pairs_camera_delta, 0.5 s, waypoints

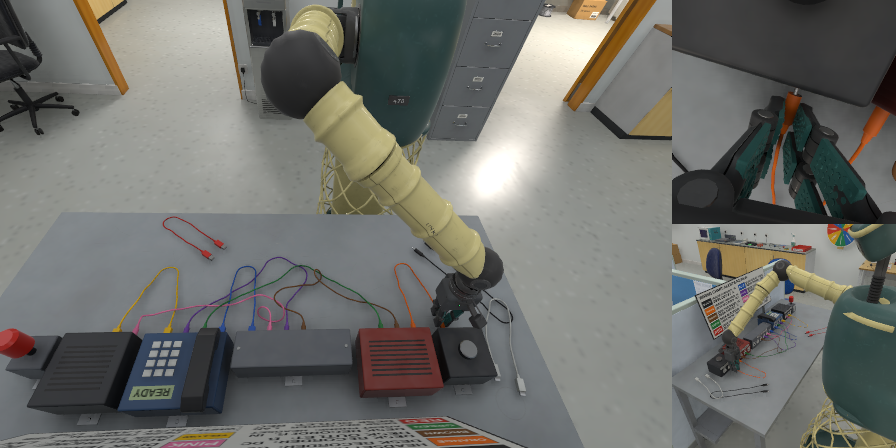R 272 236 779, -6 64 76, -100 0 -8, 11. Base. Camera 1593, 6 -64 -77

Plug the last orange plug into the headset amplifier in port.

position x=+0 y=+2 z=-3 rotation rx=+0.1 ry=+0.0 rz=-0.2 grip=-11 | base forward=+0 left=+0 turn_left=+0.0
